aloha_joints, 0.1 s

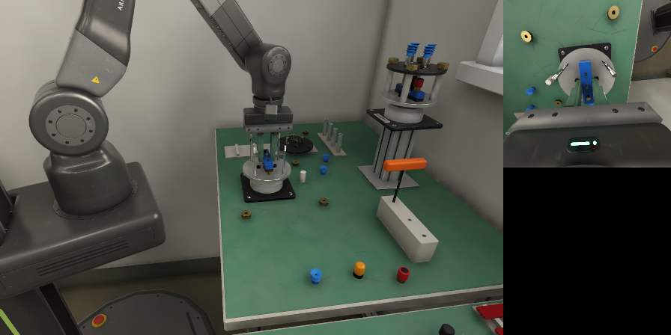R joints -1 35 107 -1 38 113, 451 -59 913, -1 -1 -100, -93 37 0, 19. Torso joints 490. Base. Camera 119 -612 1259, 40 76 -51, 88 -47 -1
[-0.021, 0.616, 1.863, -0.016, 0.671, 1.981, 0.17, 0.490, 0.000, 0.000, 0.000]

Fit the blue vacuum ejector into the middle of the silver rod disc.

[-0.026, 0.621, 1.871, -0.028, 0.650, 1.995, 0.00, 0.490, 0.000, 0.000, 0.000]
